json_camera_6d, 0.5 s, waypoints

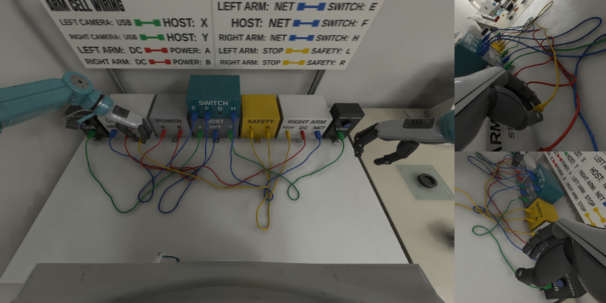R 358 11 449, 0 57 82, -76 -53 37, 28, tips 15 25 124, 24 68 125, 6 69 125. L -306 -45 632, 0 57 82, -100 0 0, 8, tips 16 -34 124, 24 -57 126, 6 -57 125. Base. Head 0 55. Camera 548, 0 -57 -82
{"right": {"position": [0.358, 0.011, 0.449], "rotation": [-0.651, 0.624, -0.432, -0.759, -0.535, 0.371], "gripper": 0.028, "thumb": [0.015, 0.025, 0.124], "index": [0.024, 0.068, 0.125], "middle": [0.006, 0.069, 0.125]}, "left": {"position": [-0.306, -0.045, 0.632], "rotation": [-0.002, 0.825, -0.565, -1.000, -0.002, 0.000], "gripper": 0.008, "thumb": [0.016, -0.034, 0.124], "index": [0.024, -0.057, 0.126], "middle": [0.006, -0.057, 0.125]}, "base": [0.000, 0.000, 0.000], "head": [0.001, 0.965]}

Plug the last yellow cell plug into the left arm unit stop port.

{"right": {"position": [0.358, 0.011, 0.449], "rotation": [-0.651, 0.624, -0.432, -0.759, -0.535, 0.371], "gripper": 0.028, "thumb": [0.015, 0.026, 0.124], "index": [0.023, 0.069, 0.125], "middle": [0.007, 0.069, 0.125]}, "left": {"position": [-0.306, -0.050, 0.636], "rotation": [-0.001, 0.825, -0.565, -1.000, -0.003, -0.002], "gripper": 0.000, "thumb": [0.019, -0.060, 0.114], "index": [0.021, -0.044, 0.120], "middle": [0.005, -0.048, 0.121]}, "base": [0.000, 0.000, 0.000], "head": [0.005, 0.963]}
